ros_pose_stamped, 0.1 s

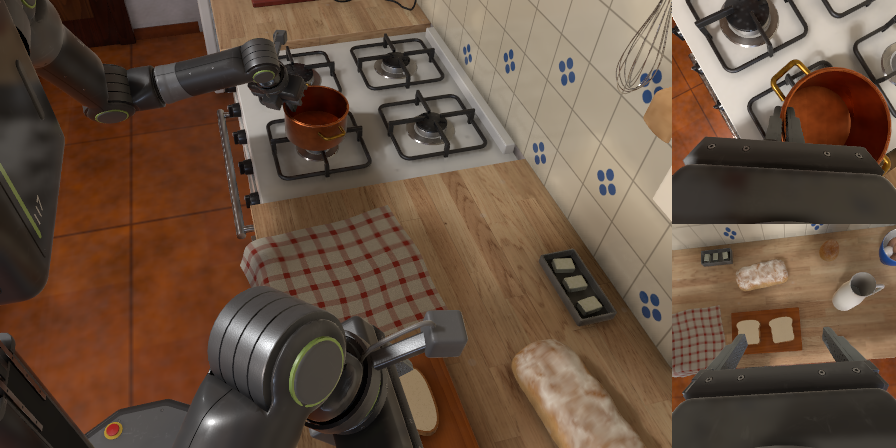R 478 -375 1276, 53 0 -85, 0 -100 0, 110. L 506 503 990, 31 43 -85, 82 -57 1, 5. Camera 361 -558 1766, 15 65 -74, 97 -23 0
right_pose: {position: {x: 0.4775, y: -0.3749, z: 1.2760}, orientation: {x: 0.961, y: 0.001, z: 0.276, w: 0.000}}
right_gripper: {position: 0.1100}
left_pose: {position: {x: 0.5061, y: 0.5034, z: 0.9899}, orientation: {x: -0.850, y: -0.449, z: -0.246, w: 0.125}}
left_gripper: {position: 0.0054}

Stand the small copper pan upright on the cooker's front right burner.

right_pose: {position: {x: 0.4772, y: -0.3749, z: 1.2762}, orientation: {x: 0.961, y: 0.001, z: 0.276, w: 0.000}}
left_pose: {position: {x: 0.5059, y: 0.5028, z: 0.9901}, orientation: {x: -0.849, y: -0.450, z: -0.248, w: 0.121}}
left_gripper: {position: 0.0000}
